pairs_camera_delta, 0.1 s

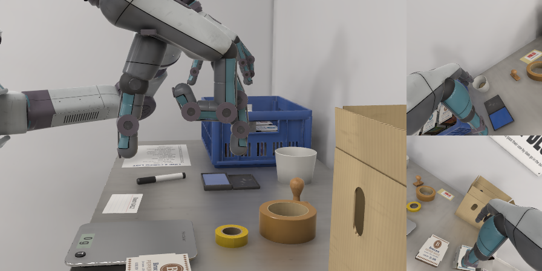R -18 5 479, 0 98 20, 100 -2 10, 69, tips 22 -5 153, 21 115 155, 8 54 93. L 43 -144 1124, 1 98 20, -100 2 -9, 119, tips 21 13 152, 30 -130 154, 6 -130 154. Camera 361, -1 -98 -20

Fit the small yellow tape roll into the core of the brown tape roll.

R: position x=+7 y=+5 z=+33 rotation rx=+0.0 ry=-1.2 rz=-0.5 grip=-12 thumb thumb_x=+0 thumb_y=+10 thumb_z=+0 index index_x=+0 index_y=-8 index_z=+0 middle middle_x=+0 middle_y=+0 middle_z=+0 | L: position x=+0 y=+0 z=+0
